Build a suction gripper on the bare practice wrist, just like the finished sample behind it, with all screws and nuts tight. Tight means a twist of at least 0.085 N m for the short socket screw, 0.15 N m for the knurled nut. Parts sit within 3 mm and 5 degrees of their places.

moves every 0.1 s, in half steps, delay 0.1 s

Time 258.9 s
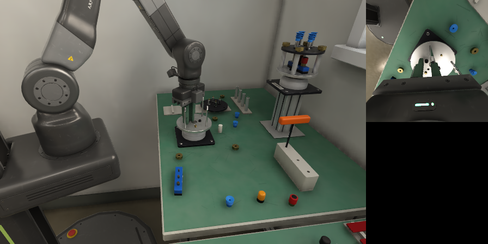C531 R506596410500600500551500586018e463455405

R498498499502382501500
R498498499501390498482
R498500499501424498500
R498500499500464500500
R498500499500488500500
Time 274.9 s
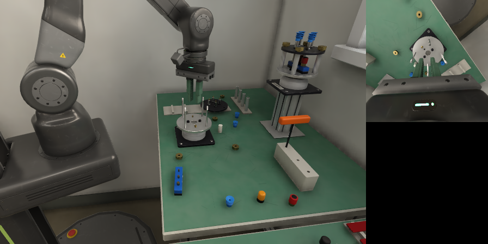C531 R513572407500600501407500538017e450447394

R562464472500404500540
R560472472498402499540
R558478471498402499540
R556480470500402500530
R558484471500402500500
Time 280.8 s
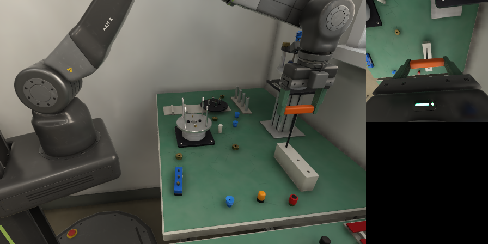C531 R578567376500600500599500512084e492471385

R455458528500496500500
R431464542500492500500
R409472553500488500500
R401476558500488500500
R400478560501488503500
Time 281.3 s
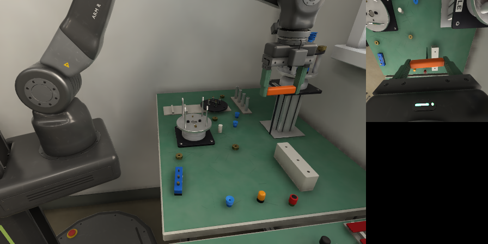C531 R561558387501600500598499519084e474458389

R396484561501488503500
R392492559500488500500
R390496559500486500500
R394500558501486503500
R402506555501488503500
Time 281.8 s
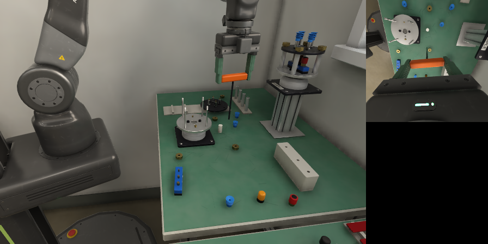C531 R532555403501600500595499531084e452447392

R416514547500490500500
R438516534500494500500
R462516522502496501500
R481514510
R492512503
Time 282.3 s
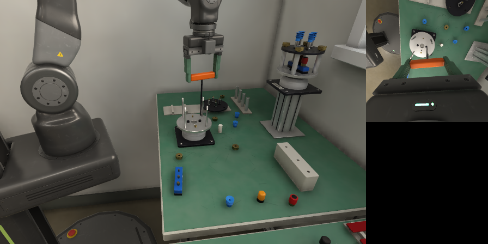C531 R515559413501600500593500537084e443445393

R499506502
hold
hold
R498500499
hold
hold
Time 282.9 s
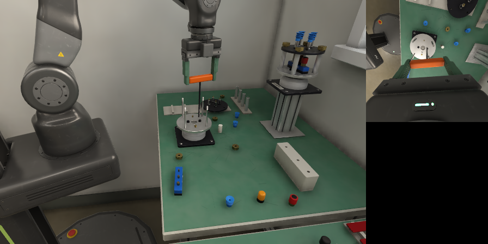C531 R515561413500600500593500537084e444445393

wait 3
R501498498
hold
hold
R498500499
hold
hold
R500500494
R502502488
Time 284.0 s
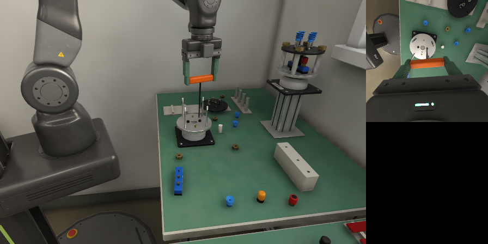C531 R515561413500600500593500537084e444445393

R501504492
R499504497
R500504500
R500504500
R499504497
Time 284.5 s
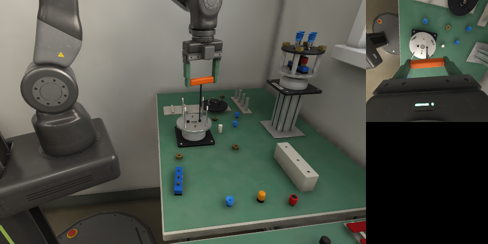C531 R516562412500600500593500537084e446446393

hold
R498502499
R497502501
R497504501
R498504499500504500500
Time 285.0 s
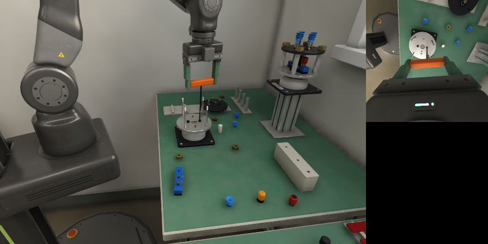C531 R515563411501600500593499537084e446446394

R498500499500528500500
R498500499500552500500
R500500500500562500500
R500500500500564500500
R498500499500566500500
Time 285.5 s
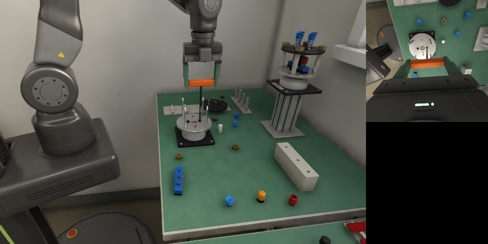C531 R516563411500600500600500501084e446446394

R498500499500562500500
R498502499500540500500
hold
hold
R498500499500488500500
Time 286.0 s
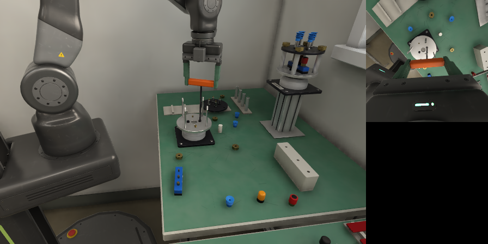C531 R515563411500600500594499467084e446446394

R498500499500474500500
R498496499500478500500
R498488499
R491478501500494500500
R482472502500490500500
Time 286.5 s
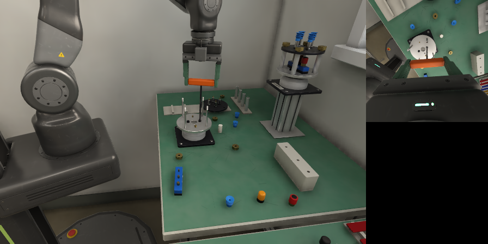C531 R515562411500600500598500479084e444445393

R467476502500482500500
R457486501500476500500
R461498500500478500500
R470508499502484501500
R483512500
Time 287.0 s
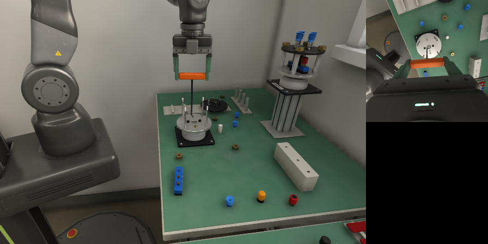C531 R507558412501600500600499497084e436443390

R494510500500498500500
R500508500
R500504500
R498502499
hold
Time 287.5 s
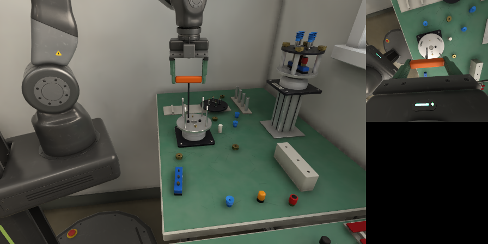C531 R505561412500600500600500499084e437443390

hold
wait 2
R497500492
R497502486
R498502489
R500504496
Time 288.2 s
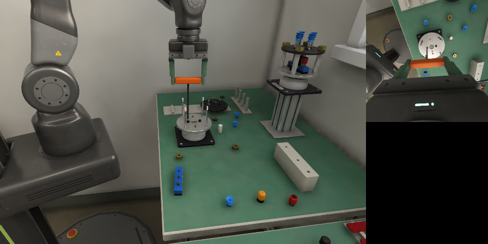C531 R505561410500600500600500499084e437443390

R499504497
hold
R500502500
hold
R499502502
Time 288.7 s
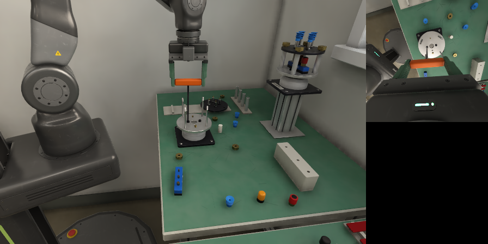C531 R505562410500600500600500499084e438443390

R500502500
R498504499
R499504497500504500500
R499502497500526500500
R498500499500552500500
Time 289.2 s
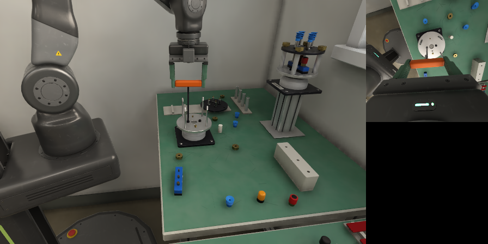C531 R505563410500600500600500495084e438443391

R497498501498562499500
R499498502500564500500
R500498500500566500500
R498498499500562500500
R498498499500538500500
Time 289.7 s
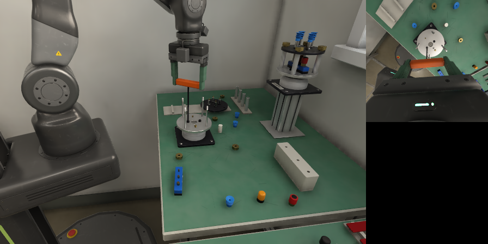C531 R505563410500600499581499441084e438443391

hold
R498498499500506500500
hold
hold
R500498500500486500500
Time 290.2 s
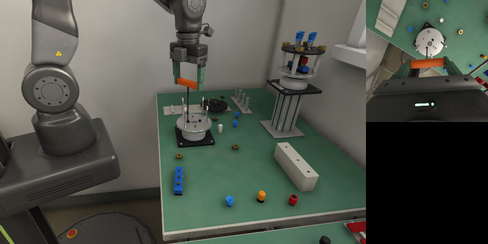C531 R505563410500600499574499433084e438443391

R500496500500474500500
R500490500500480500500
R499484497
R499468497
R500450500
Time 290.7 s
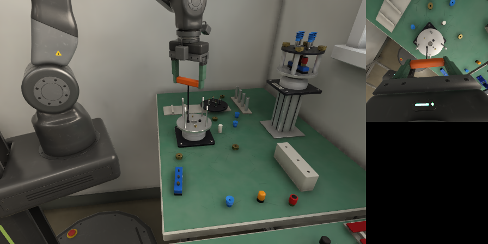C531 R505561410500600499582499443084e436443389

R507424494500496500500
R521406484500492500500
R557420468500482500500
R592450454500474500500
R612480446499470502500
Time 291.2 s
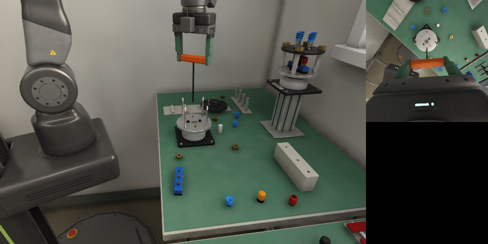C531 R514541405501600500588499452084e435442386

R617498446500468500500
R614508447498468499500
R611514450499468497500
R612520453499466497500
R614526454499468497500
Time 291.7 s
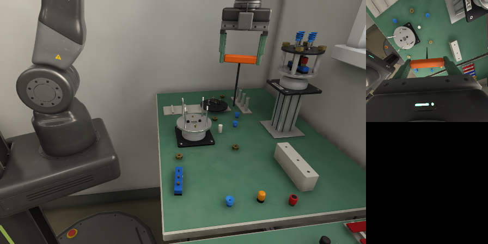C531 R545541391500600500598500480084e462451388

R611536455501468498500
R606546457501470498500
R589558463499474497500
R567564470499478497500
R541558483499486497500
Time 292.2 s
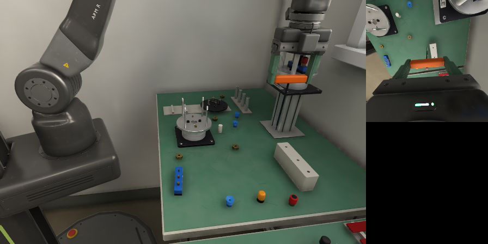C531 R573554379500600500600500508084e487467386

R517548494
R504530500500498500500
R497516501
R497506501
hold
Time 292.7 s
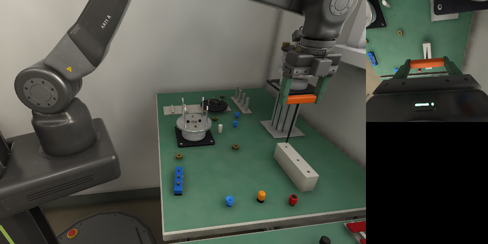C531 R578563378500600500599500512084e492471386

R497500501
hold
hold
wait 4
R495496502
hold
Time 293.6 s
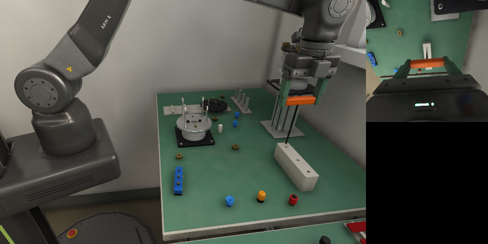C531 R578564378500600500599500512084e491471386

hold
hold
R500500496
R499502491
R498504493
R496504499
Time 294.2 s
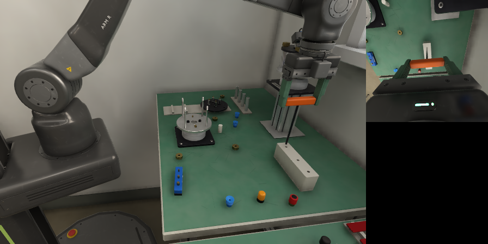C531 R578564377500600500599500512084e492471385

R497504501
R497504501
R498502499
R499500497
R500500500
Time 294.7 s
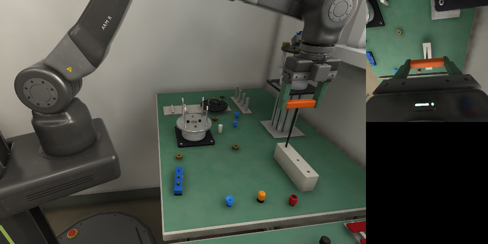C531 R578566376500600500599500512084e492472385

R499500504
R495500507
R493500506
R493498502501500498500
R492498499
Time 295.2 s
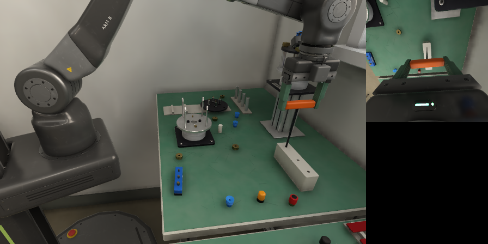C531 R578566377500600499599500512084e492471385

R495498496
R498498495
R500500500
R499500504
R499502504
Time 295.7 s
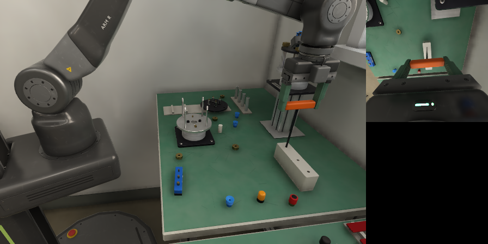C531 R578567376500600500599500512084e492472385

R497504503
hold
hold
hold
R497502501
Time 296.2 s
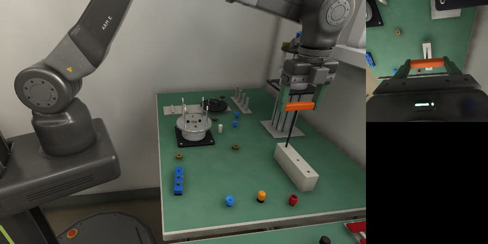C531 R578567377501600500599500512084e492472385

R497508501
R497518503
R495524502
R496528500
R497528501
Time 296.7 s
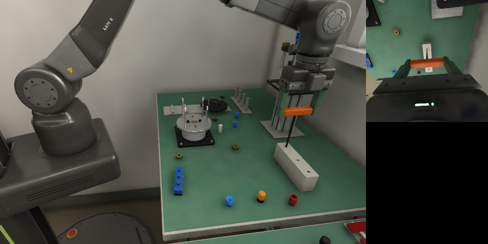C531 R577573377501600500599499512084e494473386

R497524501
R497516503500500500516
R497508503
R497504501
R497502501502500501500
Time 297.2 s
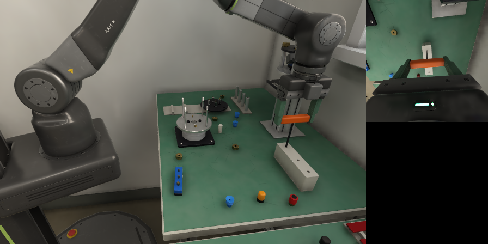C531 R577578377501600499599499512090e496475386

hold
hold
hold
hold
hold
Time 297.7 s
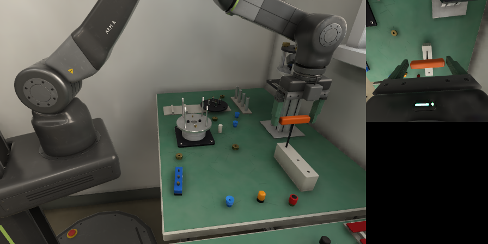C531 R578578377500600500599500512100e496475386

R498486499
R498472499
R494446500
R482430497500500500460
R447438488500502500460
R410462477500504500460
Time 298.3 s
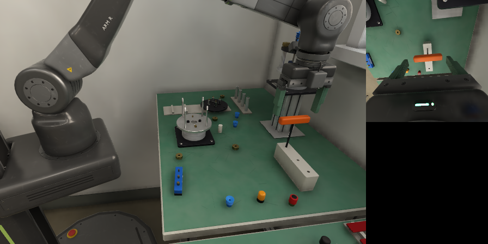C531 R575566376501600500599499512099e488468384

R393492472500506500460
R388518473499506502466
R391536471499506502500
R394542470500506500500
R392546470500506500500
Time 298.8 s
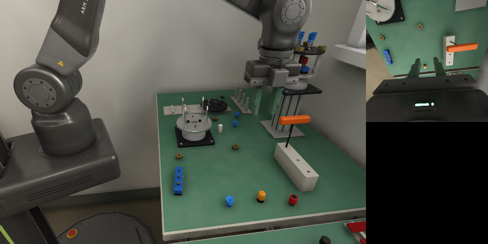C531 R546569368501600500600499507034e471455380

R388550473
R387554472499504502500
R388556473499506502500
R393556472500506500500
R399554474498506499500
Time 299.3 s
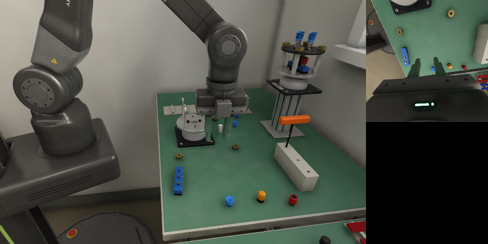C531 R516584360500600500600500502034e463451377

R410560477
R429564479500504500500
R454558485
R478544491
R491526496
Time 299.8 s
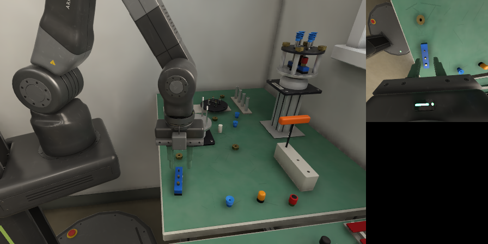C531 R498600354501600500600499498034e471455373

R496512499
R500506500
R500504500
hold
hold
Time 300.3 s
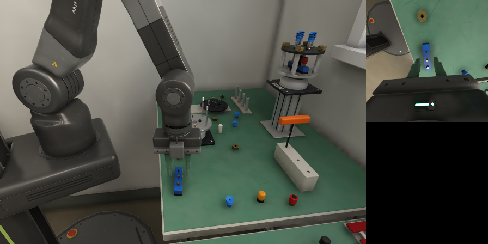C531 R497603354501600500600499498034e474457373

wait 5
R500500500
hold
hold
hold
R499504502
R500510500
R499516497
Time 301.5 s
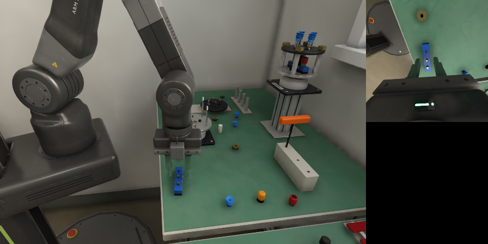C531 R498604354501600500600499498034e475458372

R497522497
R497520497
R498514499500500500466
hold
R499502502
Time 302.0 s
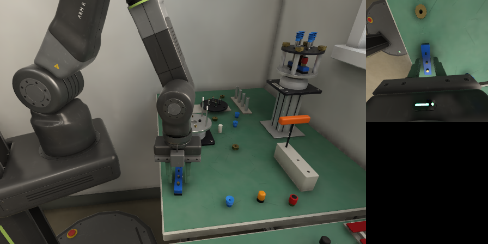C531 R498609353500600500600500498034e480461371

hold
hold
hold
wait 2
R499486502500502500500
R500472506500504500500
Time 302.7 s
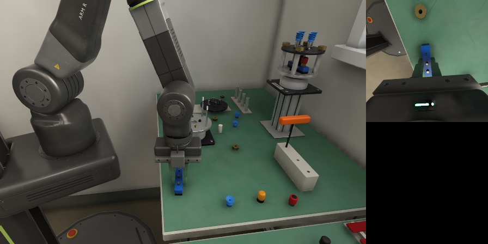C531 R498609353500600500600500498019e479461372

R501450513500516500500
R504432523500534500500
R509424538500556500500
R515424551500574500500
R515430557500584500500
